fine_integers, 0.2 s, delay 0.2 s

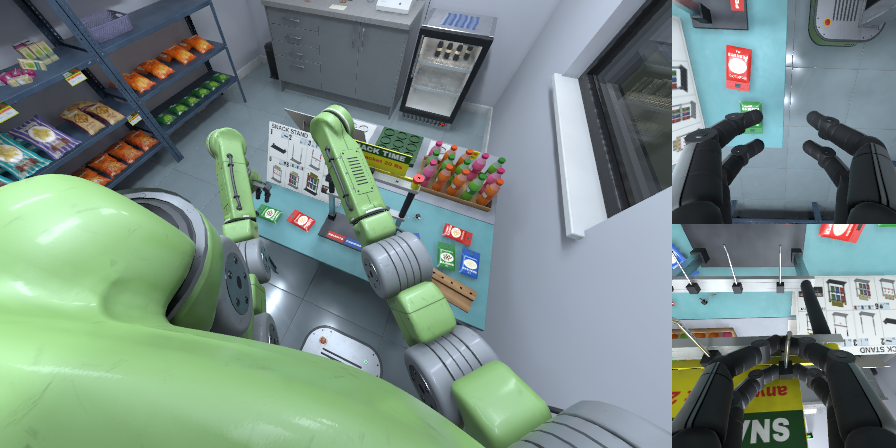R 603 218 396, 50 5 -86, -3 100 4, 0, tips 19 -8 144, 18 2 141, -18 15 146, -18 -11 145. L 405 463 288, 0 0 -100, -100 0 0, 45, tips 18 31 146, 18 -30 146, -18 -30 146, -18 30 146. Base. Camera 96 30 921, 47 20 -86, 40 -92 0
60281,21831,39640,-282,26130,668,0,1866,-786,14436,1842,235,14124,-1842,1461,14624,-1842,-1135,14463,40452,46347,28797,-22244,22167,-21,4545,1847,3109,14599,1842,-3036,14624,-1842,-3019,14638,-1842,2997,14622,0,0,0

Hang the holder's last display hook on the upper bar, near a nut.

59766,21736,39596,-282,26132,669,0,1864,322,13837,1842,-861,13539,-1842,-935,13427,-1842,967,13452,40468,46361,28779,-22251,22174,-9,4512,1843,3094,14597,1842,-3007,14619,-1842,-3028,14632,-1842,2940,14596,13,3,0
